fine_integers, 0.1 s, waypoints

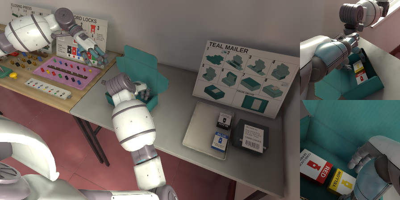R 633 -78 848, 1 0 -100, 98 -19 1, 67, tips 21 14 153, 30 102 155, 6 101 154. L 656 162 998, -5 -26 -96, 18 95 -27, 0, tips 84 -118 98, 33 -101 130, 6 -105 137. Base. Camera 109 -414 1548, 59 30 -74, 42 -90 -3
63332,-7756,84837,24146,19961,47,6728,2129,1383,15345,2956,10163,15486,570,10139,15439,65598,16211,99757,-2841,-30718,4184,0,8360,-11767,9841,3269,-10061,12969,647,-10515,13744,0,0,0

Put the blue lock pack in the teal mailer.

62696,-9821,91625,24213,19856,22,6783,2140,1349,15345,2951,10184,15486,577,10128,15437,65597,16263,99736,-2646,-30732,4126,0,8361,-11791,9831,3308,-10011,12908,641,-10580,13791,0,-9,-4
